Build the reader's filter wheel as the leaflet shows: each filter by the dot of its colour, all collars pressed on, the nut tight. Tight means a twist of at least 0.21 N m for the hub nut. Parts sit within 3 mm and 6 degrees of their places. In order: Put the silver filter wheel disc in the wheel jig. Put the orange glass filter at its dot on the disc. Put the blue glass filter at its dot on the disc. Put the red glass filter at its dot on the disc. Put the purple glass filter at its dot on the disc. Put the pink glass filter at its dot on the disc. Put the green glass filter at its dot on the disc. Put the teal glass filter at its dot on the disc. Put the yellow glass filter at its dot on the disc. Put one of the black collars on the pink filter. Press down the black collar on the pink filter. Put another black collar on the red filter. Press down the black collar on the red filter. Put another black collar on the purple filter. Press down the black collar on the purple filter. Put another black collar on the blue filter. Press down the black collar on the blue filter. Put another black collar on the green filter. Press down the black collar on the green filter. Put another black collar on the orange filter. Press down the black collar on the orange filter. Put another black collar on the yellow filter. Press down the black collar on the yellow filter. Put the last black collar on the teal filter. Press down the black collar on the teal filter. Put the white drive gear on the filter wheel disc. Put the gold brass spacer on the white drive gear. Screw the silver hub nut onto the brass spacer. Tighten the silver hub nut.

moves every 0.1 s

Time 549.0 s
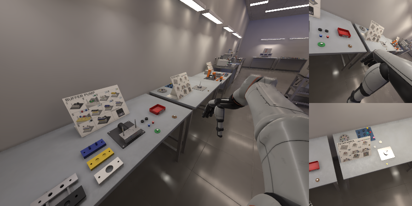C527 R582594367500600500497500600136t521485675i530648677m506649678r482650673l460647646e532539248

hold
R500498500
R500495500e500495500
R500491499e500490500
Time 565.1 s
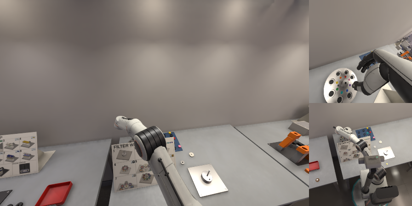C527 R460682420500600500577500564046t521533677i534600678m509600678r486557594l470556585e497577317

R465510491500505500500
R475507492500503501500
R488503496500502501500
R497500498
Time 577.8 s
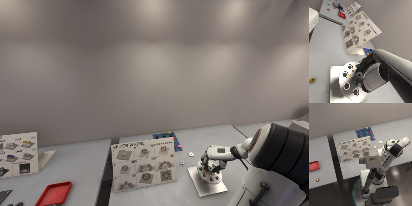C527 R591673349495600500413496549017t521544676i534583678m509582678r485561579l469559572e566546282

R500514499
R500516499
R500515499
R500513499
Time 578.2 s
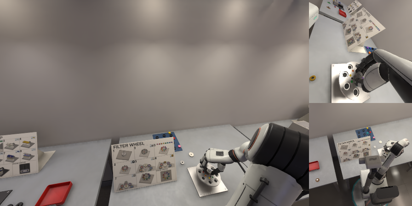C527 R591681349495600500413496549017t521545676i534584678m509582678r485561579l469559572e569548285

R500509499
R500506498
R500504499
R500504499
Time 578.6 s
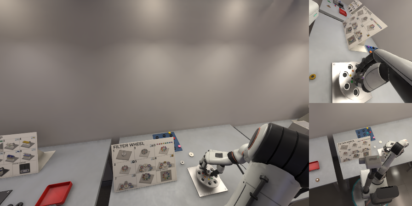C527 R591684349495600500413496549017t521545676i534583678m509582678r485561579l469559572e571550287

R500504499
R500503499
R500502499
hold
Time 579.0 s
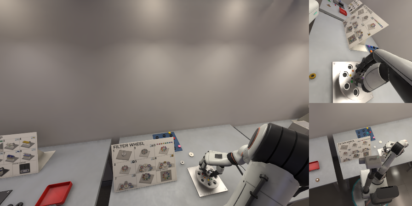C527 R591686349495600500413496549017t521545676i534584678m509582678r485561579l469559572e572550287

hold
R500500499t502522493i498488495m499490495
Rt500507498i499496498m500496498
Rt500499500i500501500m500501500
R500500499t500498500i500501500m500501500
Rt500498500i500501500m500501500
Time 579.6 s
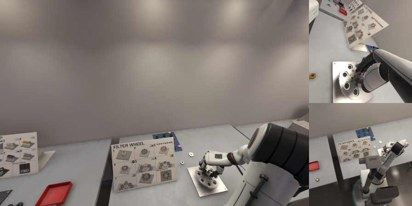C527 R591686349496600500413496549020t521544676i534586679m509584678r485561579l469559572e572550287

Rt500497500i500501500m500501500
Rt500494500i499506499m500507499r500499502l500499502
Rt500491500i499509499m500511499l500500504
Rt500491501i500507500r500497508l500499505
Ri500502500m500504500r500498505l501497508
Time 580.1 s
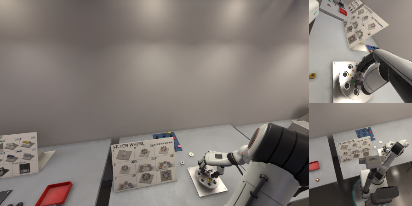C527 R591686349495600500413496549036t521537676i533595678m509594677r485559583l468559576e572550288

Rm500499500r501496506
R500497499t501497501i500499500r501497505l501499503
R500494499l501500502
R499490500t501502500m500500501r500500503l501500502
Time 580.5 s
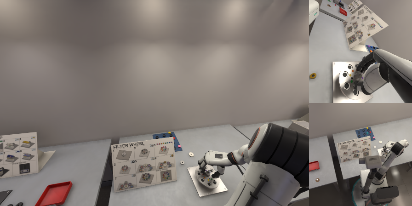C527 R591685349495600500413496549039t521534677i534594678m509594677r486555590l469556582e571550287

R499487500t500505500
R498478501t500506499r500501502l501500502
R495470503
R490465507500501499500r500501502
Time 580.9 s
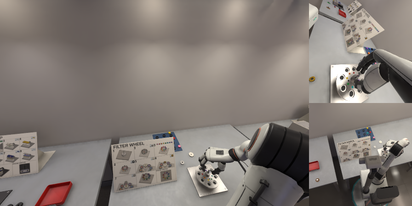C527 R590676350496600500413496549034t522539676i534594678m509594678r486556593l470556584e566547283

R485462511
R481461514499502499500
R478461517
R476462518500502500500
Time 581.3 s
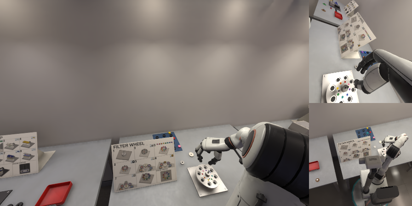C527 R584661355498600500414498551033t522540676i534594678m509594678r486557594l470556585e556542277

R475463519500503500500
R475462519500503499500
R476461518501502499500
R479464516501502500500
